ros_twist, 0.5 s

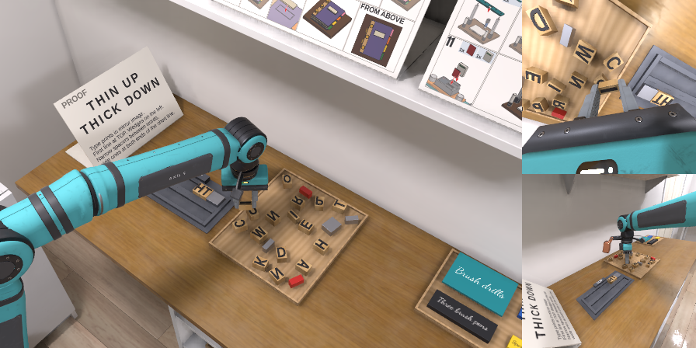R 715 -246 80, 0 0 -100, -55 83 0, 33. Base. Camera 13 -717 1137, 57 34 -75, 52 -85 1

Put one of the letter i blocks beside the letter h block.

twist: {linear: {x: 0.007, y: 0.103, z: 0.001}, angular: {x: -0.01, y: 0.01, z: 0.66}}
gripper: {position: 0.028}
cmd_vel: {linear: {x: 0.000, y: 0.000}, angular: {z: 0.000}}
